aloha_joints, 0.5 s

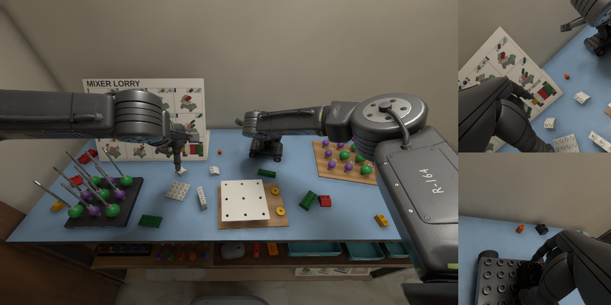R joints 97 16 -122 76 60 -77 122, 646 -151 48, 15 -6 -99, 63 -77 14, 28, tips 9 12 104, 13 68 105, 5 36 63, -8 34 55, -18 33 50. L joints 115 48 -106 131 67 -77 87, 455 127 187, 0 0 -100, -100 0 0, 61, tips 13 11 103, 13 -89 104, 5 -37 62, -8 -33 56, -18 -32 50. Torso joints 630. Base. Head 0 46. Camera 131 2 522, 70 0 -72, 0 -100 0
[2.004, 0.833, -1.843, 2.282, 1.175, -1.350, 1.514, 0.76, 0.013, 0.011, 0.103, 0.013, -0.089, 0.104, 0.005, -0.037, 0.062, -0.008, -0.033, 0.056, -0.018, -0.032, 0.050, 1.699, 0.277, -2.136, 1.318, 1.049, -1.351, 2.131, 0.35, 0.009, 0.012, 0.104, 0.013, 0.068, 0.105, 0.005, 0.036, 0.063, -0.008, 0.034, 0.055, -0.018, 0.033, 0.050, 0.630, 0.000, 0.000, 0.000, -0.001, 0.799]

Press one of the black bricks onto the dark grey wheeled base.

[2.002, 0.830, -1.843, 2.277, 1.175, -1.348, 1.512, 0.75, 0.013, 0.010, 0.103, 0.013, -0.089, 0.104, 0.005, -0.036, 0.063, -0.008, -0.033, 0.056, -0.018, -0.032, 0.050, 1.711, 0.186, -2.223, 1.234, 1.147, -1.407, 2.246, 0.14, 0.017, 0.019, 0.104, 0.013, 0.068, 0.105, 0.005, 0.036, 0.063, -0.008, 0.034, 0.055, -0.018, 0.033, 0.050, 0.630, 0.000, 0.000, 0.000, -0.002, 0.799]
